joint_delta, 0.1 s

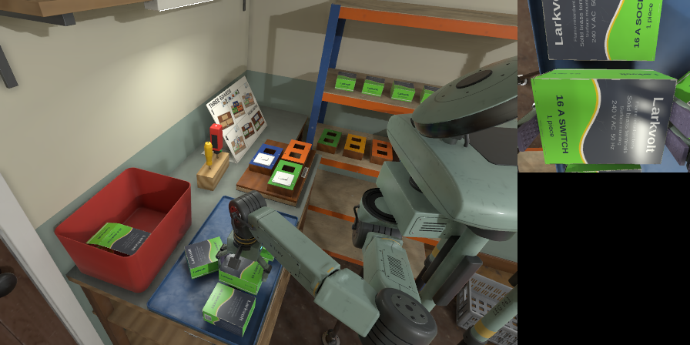R joints -77 109 78 126 68 88 -120, 591 62 70, 1 0 -100, 94 -35 1, 114. Torso joints 619. Base. Camera 588 548 788, -3 -80 -60, -100 -1 6

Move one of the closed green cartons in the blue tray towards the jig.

R533501466484478535597492 B500500500
